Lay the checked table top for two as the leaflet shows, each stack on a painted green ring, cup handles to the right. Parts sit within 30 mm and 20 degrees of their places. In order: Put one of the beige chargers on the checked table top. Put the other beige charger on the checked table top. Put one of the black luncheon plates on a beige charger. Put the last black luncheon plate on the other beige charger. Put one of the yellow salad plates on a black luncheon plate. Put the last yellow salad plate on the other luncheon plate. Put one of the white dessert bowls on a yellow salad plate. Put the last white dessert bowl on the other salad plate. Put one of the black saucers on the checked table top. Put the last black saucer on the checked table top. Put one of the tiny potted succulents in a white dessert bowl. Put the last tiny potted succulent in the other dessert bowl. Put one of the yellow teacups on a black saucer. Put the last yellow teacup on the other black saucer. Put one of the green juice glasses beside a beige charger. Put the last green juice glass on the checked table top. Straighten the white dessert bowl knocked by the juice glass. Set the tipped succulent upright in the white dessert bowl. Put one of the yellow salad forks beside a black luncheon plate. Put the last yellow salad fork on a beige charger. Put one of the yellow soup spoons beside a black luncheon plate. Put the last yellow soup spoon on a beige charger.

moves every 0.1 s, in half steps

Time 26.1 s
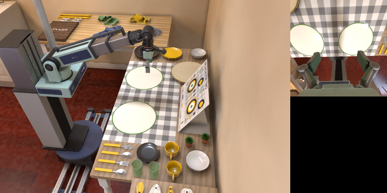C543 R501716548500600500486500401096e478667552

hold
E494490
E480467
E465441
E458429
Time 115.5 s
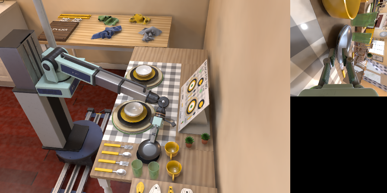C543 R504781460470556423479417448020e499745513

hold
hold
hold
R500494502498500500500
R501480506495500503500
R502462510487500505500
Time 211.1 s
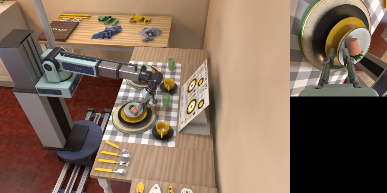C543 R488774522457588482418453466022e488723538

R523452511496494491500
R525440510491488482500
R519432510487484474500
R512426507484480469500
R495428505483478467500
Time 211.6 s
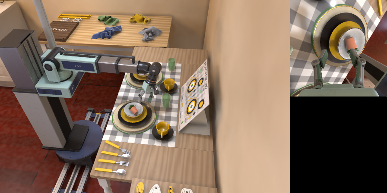C543 R492762524470592474416462462062e485710544

R478430503483478465500
R459440500482478463500
R445452502482478463500
R435472502483478465500
R428490502483478465500
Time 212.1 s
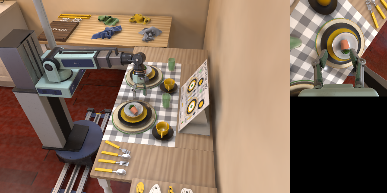C543 R484750524500592460415479452062e460701552

R430510501483478465500
R447516501487482472500
R471512501
hold
hold
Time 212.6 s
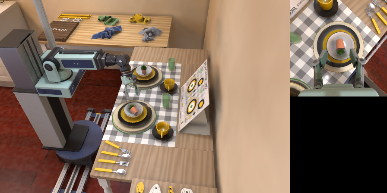C543 R474751524520586454418489444062e438705556

hold
R495514497506500500500
R490530494517498502500
R485548489528498505500
R483560488534498506500
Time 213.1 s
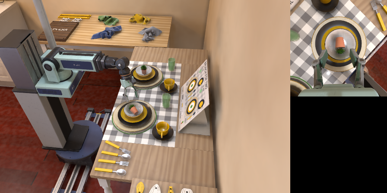C543 R472757523519591463419494442062e438707552

R488568486532498504500
R494572485524498504500
R500566485
R505556486507500502500
R506542490
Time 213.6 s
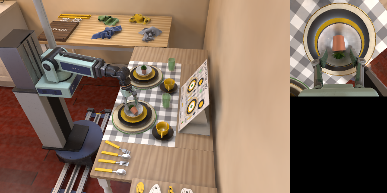C543 R472771520517596476419500441062e439715543

R504532493
R503518495
hold
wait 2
R500500500500500500460
R500500500500500500460
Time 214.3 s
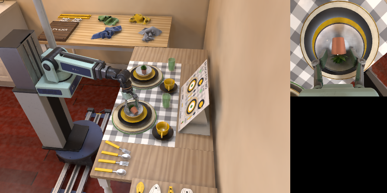C543 R472774519517596476419500441062e439718542

R500500500500500500460
R500500500500500500460
R500500500500500500490
R500500500500500500490
R500494500500500500490
R500484500
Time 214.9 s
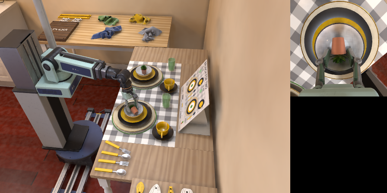C543 R472773519517596476419500441049e439718542

R500468500
R500456502
R500456502
hold
R500488500
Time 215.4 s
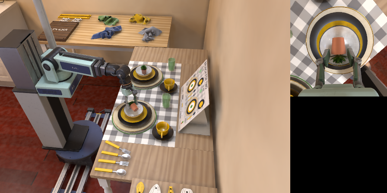C543 R472766519517596476419500441049e439712542

hold
hold
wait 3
R500498500505508503500
R501498498512516507500
R503496497519526512500
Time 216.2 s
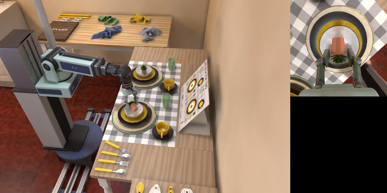C543 R473766519514597479416500446049e441712541

R503496495526530514500
R501496496529534515500
R501496496531534515500
R501496498532534513500
R503496495532534511500
